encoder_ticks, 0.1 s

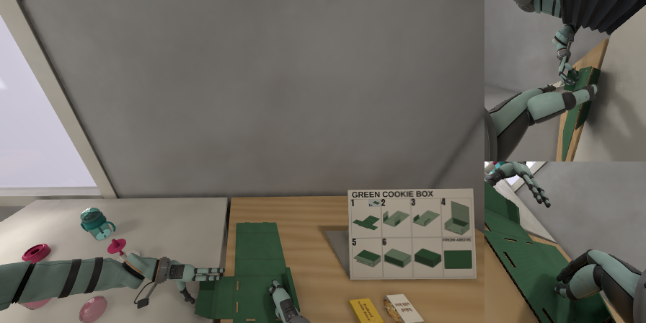R joints 0 17 -38 120 -10 -47 44, 401 -45 780, 47 18 -87, 80 33 50, 7, tips 13 31 104, 18 48 106, 4 53 106. L joints 51 75 -84 107 8 26 6, 428 185 804, 47 -42 -78, 11 90 -42, 81, tips 79 -31 77, 22 -120 82, 4 -129 86. Torso joints 231. Base. Camera 161 13 1382, 87 11 -48, 12 -99 -2
2042,2238,1612,3411,1939,1510,2545,7,13,31,104,18,48,106,4,53,106,2630,2901,1097,3260,2136,2349,2111,81,79,-31,77,22,-120,82,4,-129,86,231,0,0,2048

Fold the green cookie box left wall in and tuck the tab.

2039,2237,1612,3395,1925,1530,2547,0,13,35,104,18,42,105,3,47,105,2630,2900,1096,3259,2135,2350,2111,81,79,-31,77,22,-120,82,4,-128,86,231,0,0,2048
